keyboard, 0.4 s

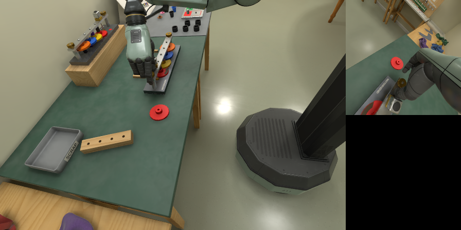R -138 394 510, 0 100 4, -5 4 -100, 36, tips 19 17 149, 19 91 150, 8 52 90, -13 48 79. Base. Camera 1310, -12 78 61, 99 15 0

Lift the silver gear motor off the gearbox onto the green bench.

> a3 w4 e14
